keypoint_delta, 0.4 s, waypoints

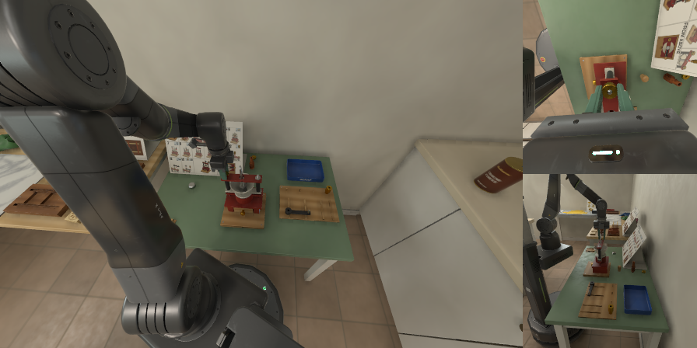R -145 533 442, 0 100 0, 5 0 100, 26. Base. Head -61 50. Camera 776, 0 77 64, 100 0 0

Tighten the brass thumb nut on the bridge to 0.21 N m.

R501501501497499485501499515 B500500500
